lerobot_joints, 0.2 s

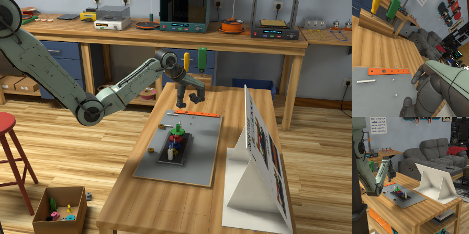R joints 1 27 93 -2 -82 -5, 737 -2 102, 1 -9 -100, 100 5 0, 26, tips 23 24 129, 22 86 130, 8 52 89, -13 48 79. Torso joints 671. Base. Camera -8 -1076 740, 47 75 -47, 85 -52 1
{"j1.pos": 0.7, "j2.pos": 26.6, "j3.pos": 92.5, "j4.pos": -2.1, "j5.pos": -81.7, "j6.pos": -5.5, "grip.pos": 22, "thumb_x.pos": 22.5, "thumb_y.pos": 24.3, "thumb_z.pos": 128.9, "index_x.pos": 22.4, "index_y.pos": 86.2, "index_z.pos": 130.1, "middle_x.pos": 8.2, "middle_y.pos": 52.3, "middle_z.pos": 89.2, "ring_x.pos": -13.2, "ring_y.pos": 48.3, "ring_z.pos": 79.3, "t1.pos": 670.9, "forward.pos": 0.0, "left.pos": 0.0, "turn_left.pos": 0.0}

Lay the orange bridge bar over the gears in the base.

{"j1.pos": 2.1, "j2.pos": 29.4, "j3.pos": 87.2, "j4.pos": 5.2, "j5.pos": -79.5, "j6.pos": -13.6, "grip.pos": 20, "thumb_x.pos": 21.5, "thumb_y.pos": 26.3, "thumb_z.pos": 128.9, "index_x.pos": 22.4, "index_y.pos": 83.2, "index_z.pos": 131.1, "middle_x.pos": 8.2, "middle_y.pos": 53.0, "middle_z.pos": 88.3, "ring_x.pos": -13.2, "ring_y.pos": 48.3, "ring_z.pos": 79.4, "t1.pos": 670.9, "forward.pos": -0.3, "left.pos": 0.0, "turn_left.pos": 0.0}
